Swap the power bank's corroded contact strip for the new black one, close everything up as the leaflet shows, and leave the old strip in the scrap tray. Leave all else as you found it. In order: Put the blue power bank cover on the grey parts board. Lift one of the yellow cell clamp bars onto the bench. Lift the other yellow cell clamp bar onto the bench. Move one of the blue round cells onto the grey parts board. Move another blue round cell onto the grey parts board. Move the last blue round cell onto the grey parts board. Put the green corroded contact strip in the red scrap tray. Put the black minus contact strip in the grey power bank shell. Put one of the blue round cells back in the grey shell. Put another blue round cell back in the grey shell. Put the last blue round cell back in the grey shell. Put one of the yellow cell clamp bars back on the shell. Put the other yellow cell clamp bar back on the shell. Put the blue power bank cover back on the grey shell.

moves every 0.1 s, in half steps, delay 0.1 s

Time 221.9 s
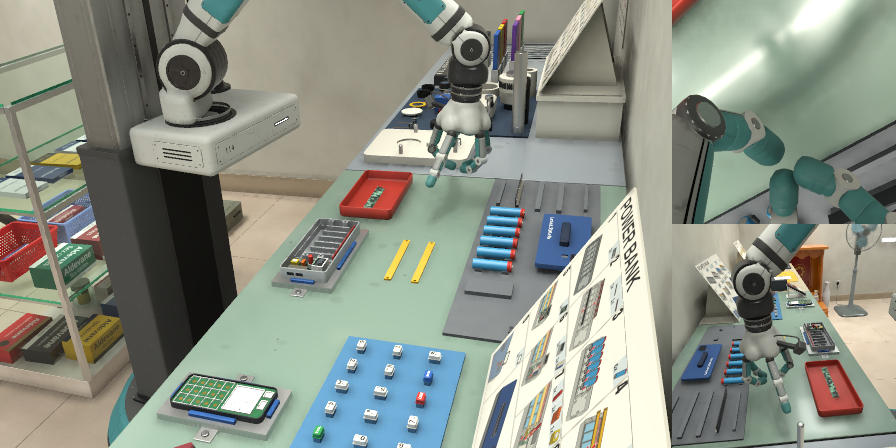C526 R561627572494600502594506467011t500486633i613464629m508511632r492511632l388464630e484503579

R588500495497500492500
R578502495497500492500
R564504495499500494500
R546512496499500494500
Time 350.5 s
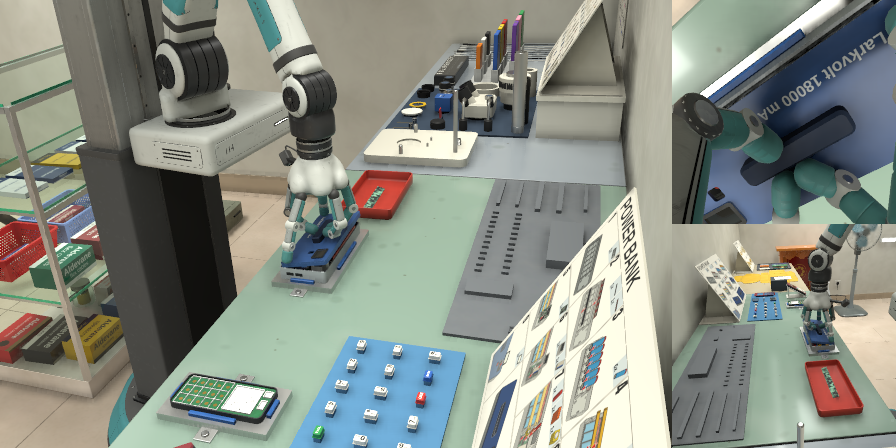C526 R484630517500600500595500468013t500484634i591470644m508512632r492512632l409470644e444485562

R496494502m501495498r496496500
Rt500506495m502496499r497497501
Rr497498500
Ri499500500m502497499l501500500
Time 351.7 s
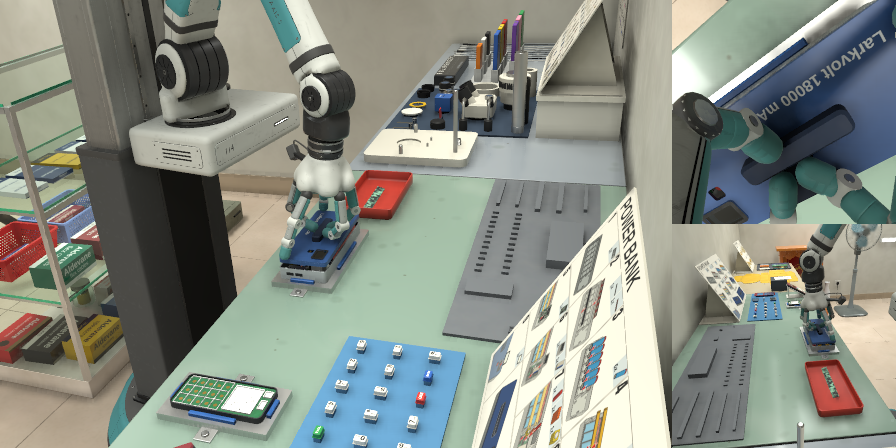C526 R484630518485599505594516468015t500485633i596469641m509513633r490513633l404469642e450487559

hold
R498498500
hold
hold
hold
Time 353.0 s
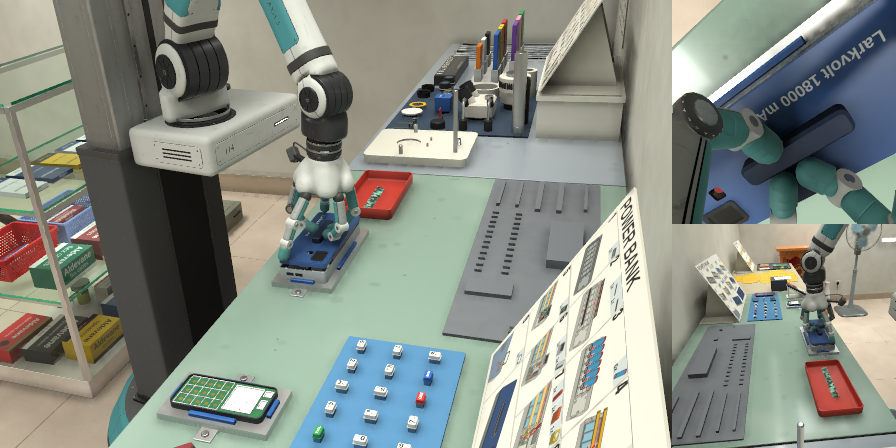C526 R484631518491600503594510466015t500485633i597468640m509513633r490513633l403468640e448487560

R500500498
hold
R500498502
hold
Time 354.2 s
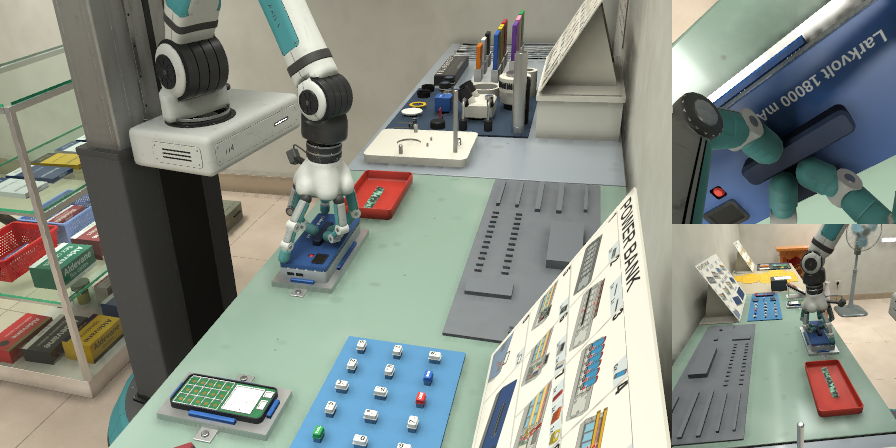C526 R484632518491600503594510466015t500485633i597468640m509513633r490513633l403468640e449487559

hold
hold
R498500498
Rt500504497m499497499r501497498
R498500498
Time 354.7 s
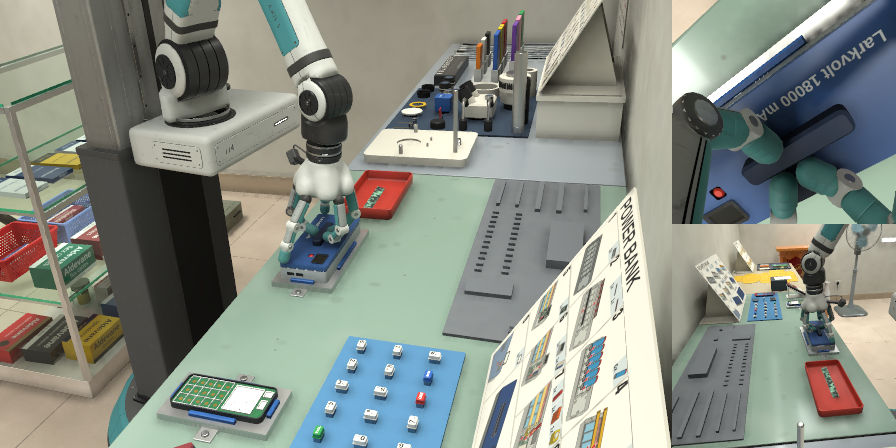C526 R484632517491600503594510466015t500485633i597468640m509513633r490513633l403468640e449487559

hold
R500502498
R498502500
R496500500
R496502500
R498502502
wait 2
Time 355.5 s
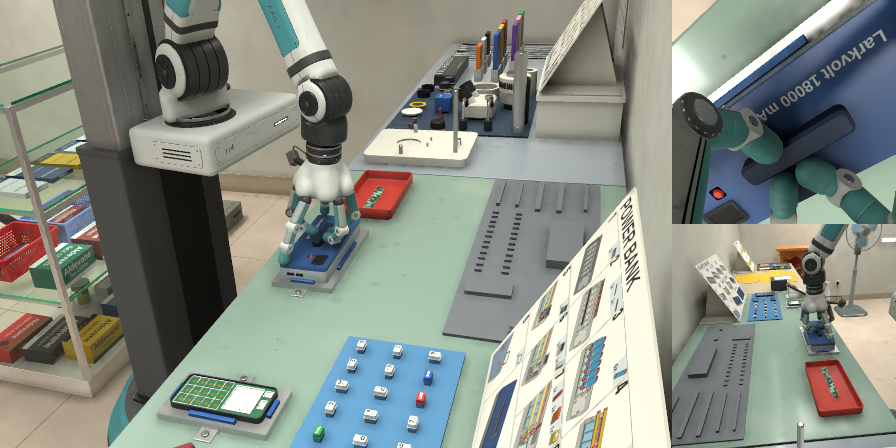C526 R484632517491600502594510466015t500484632i597468640m509513633r490513633l403468640e449487559

R498504500
hold
R498506500
R500506502
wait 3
R500504500t500509495i502500499m497494495r503494496l498499499
R498502500i500500501m496493495r504494496
Rt500503498i501500500m499498498r501498498l499500500
Rt500499500i499500500m501500500r499500500l501501501
Ri499500500m501501500l502501501
Rt500498500r499501500
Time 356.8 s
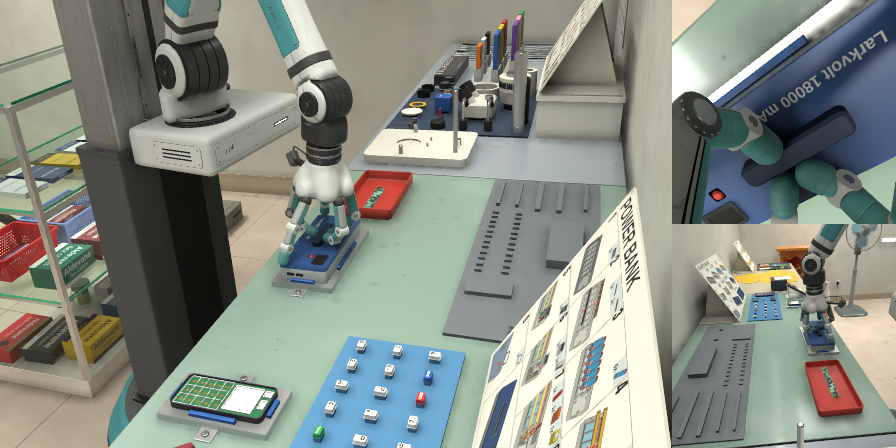C526 R484633517491600503594510467016t500484632i598468640m509513633r490513632l403469641e449487558

Rt500498500m501502500r499502500
Rt500495501m502503500r498503500
Rt500492501i503499498m505506500r496506500l496498497
Rt500492500i509498494m505507500r495506500l494498496
Rl486495490
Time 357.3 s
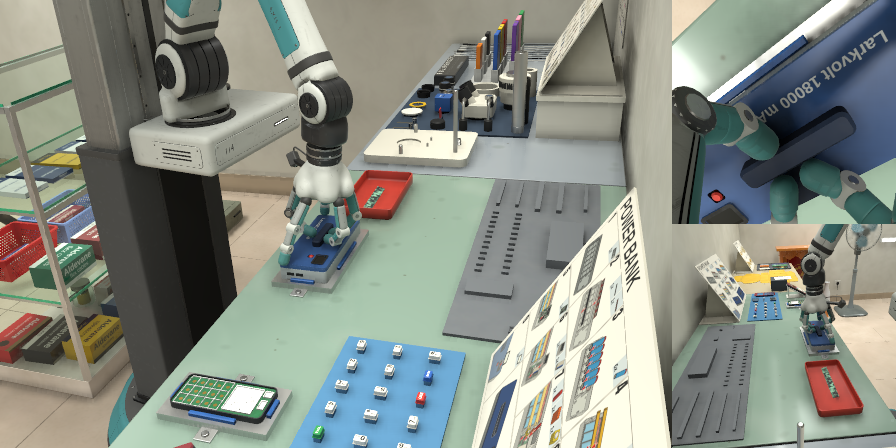C526 R484633517491600503594510466029t500476633i601467638m513518633r487518632l400467639e449487558

Rt500498500i512496491l489497492
Ri508497494m501501500l491497493
hold
Rr500501500
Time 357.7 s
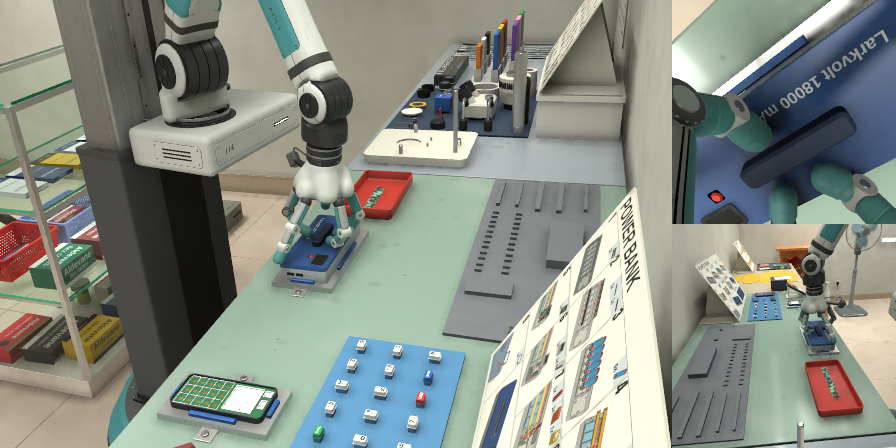C526 R484633517491600503594510466035t500474633i613463629m515521633r485521632l387463629e449487558

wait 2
R498494500
R498488500t500498500m501501500r499501500
R498484500t500495500m503504500r497504500
R498478500500500498500t500492503m505507503r495507503
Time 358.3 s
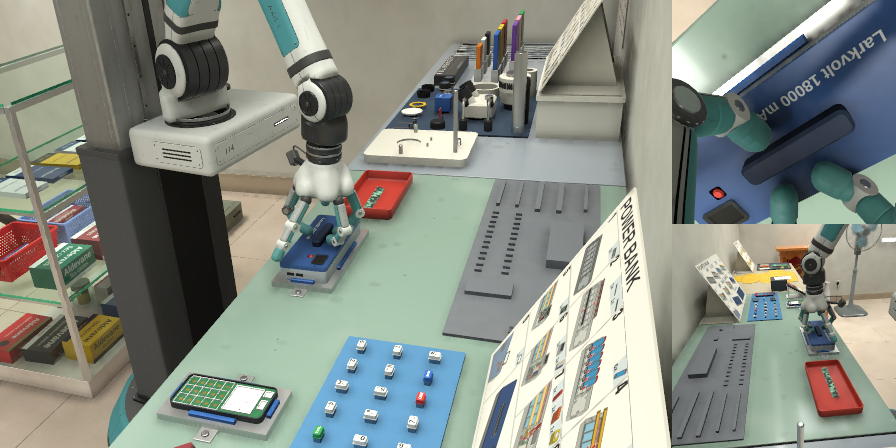C526 R484631517491600503594510466038t500472633i613463629m516522633r484522632l387463629e448487559

R490460505500500496500t500490507m507509507r494509507
R479444508497498492500t500490510m506508509r495507509
R473432508497498490500t500491510m506508510r496505509
R475428508499500492500t500495506r496505507
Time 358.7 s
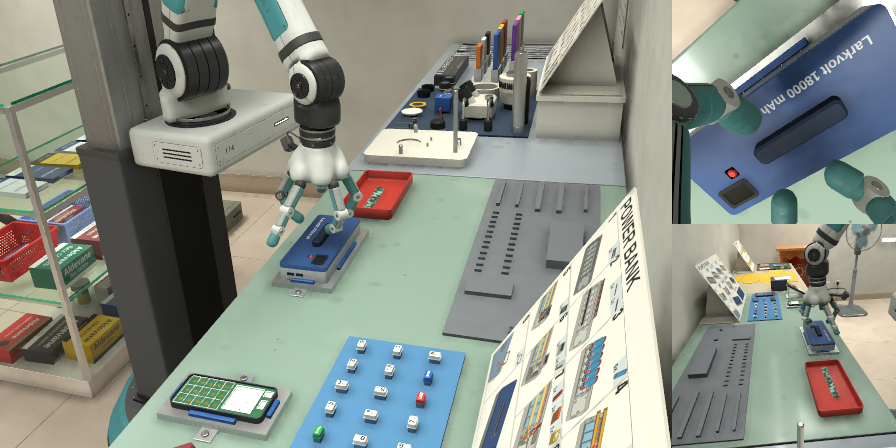C526 R481620519496600501594504467063t500460643i613463629m523532642r477531641l387463629e438482569

R481436508499500492500
R485452507498498494500
R490474505
Rt500499500
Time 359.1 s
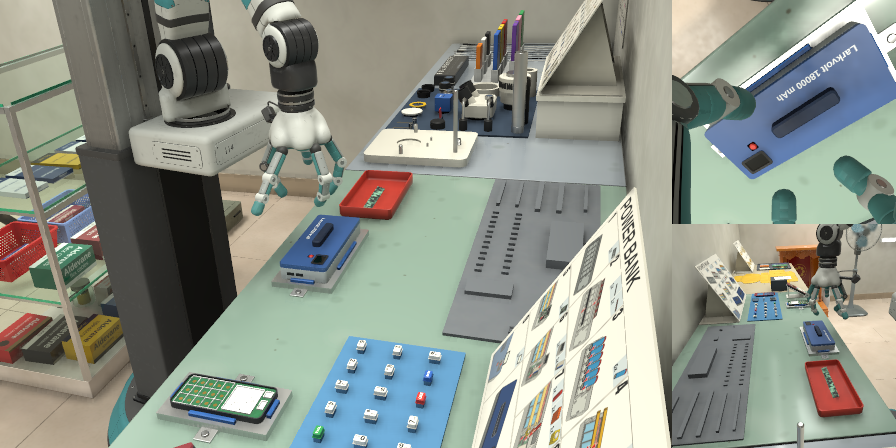C526 R477609520501600499595499468069t500458645i613463629m525535646r475535645l387463629e429479579

hold
R500500498t500499500
hold
hold
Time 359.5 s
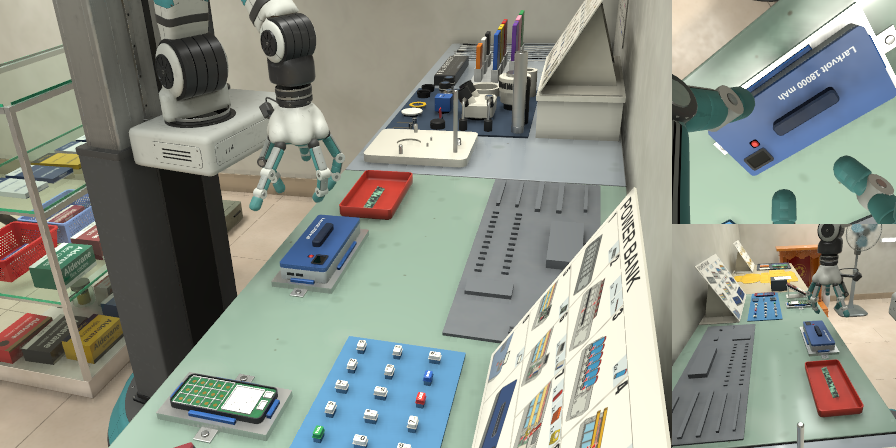C526 R478609520500600500595500468070t500457645i613463629m525535646r475535645l387463629e429479579

hold
hold
hold
hold
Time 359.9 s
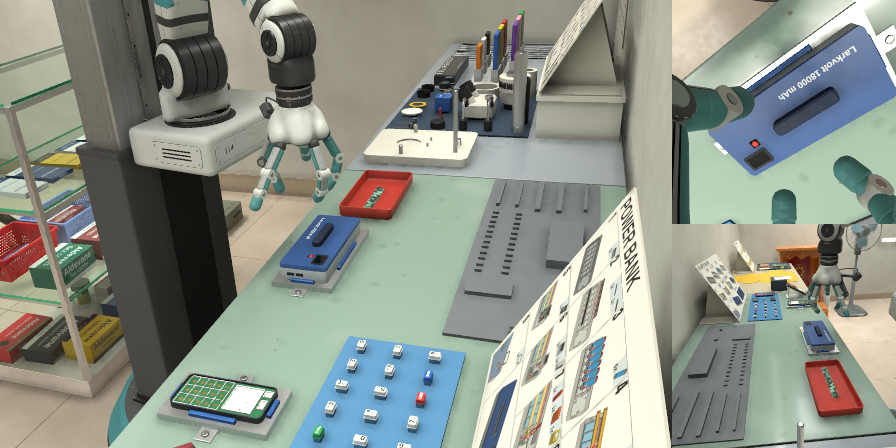C526 R478609520500600500595500468070t500457645i613463629m525535646r475535645l387463629e429479579

hold
hold
hold
hold
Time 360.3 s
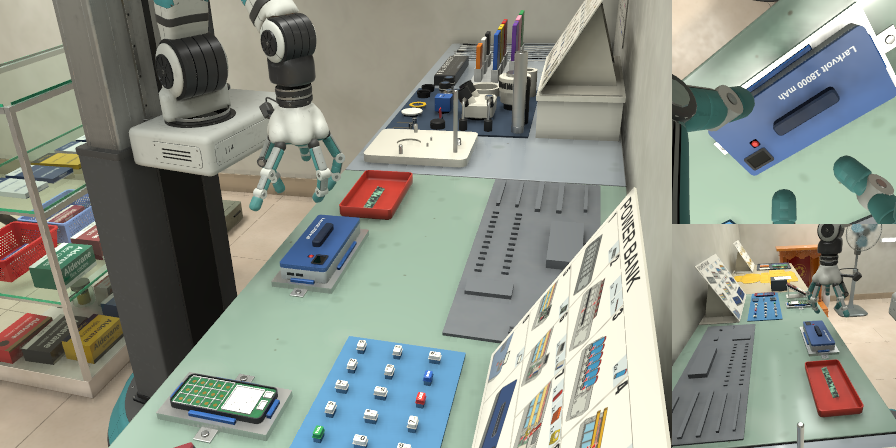C526 R478609520500600500595500468070t500457645i613463629m525535646r475535645l387463629e429479579

done
